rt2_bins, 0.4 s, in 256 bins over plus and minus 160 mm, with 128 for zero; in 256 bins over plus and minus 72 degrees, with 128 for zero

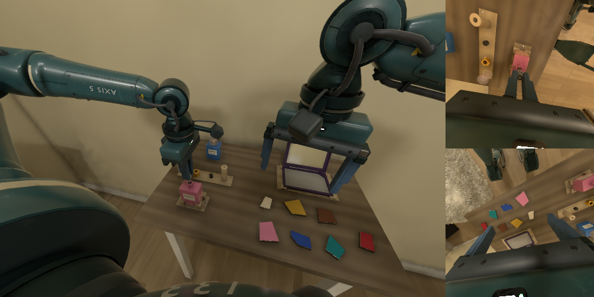R 352 14 1016, 0 0 -100, 0 100 0, 110. L 333 268 912, 0 0 -100, -97 -24 0, 11. Base. Camera 106 40 1227, 71 37 -60, 47 -88 0

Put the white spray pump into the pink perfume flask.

0 128 128 128 128 128 128 0 128 129 120 128 128 128 236 128 128 128
